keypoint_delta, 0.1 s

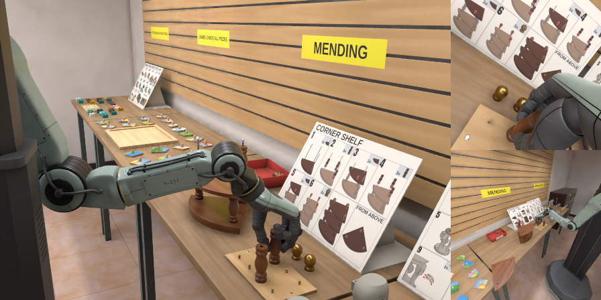R 116 520 942, 0 100 0, 95 0 32, 17, tips 20 39 148, 31 74 149, 8 76 149, -13 48 78. Base. Camera 576, 0 29 96, 100 0 0

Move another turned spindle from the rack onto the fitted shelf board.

R500500500515500505485500495t505537483i497482493m499481491r500500496
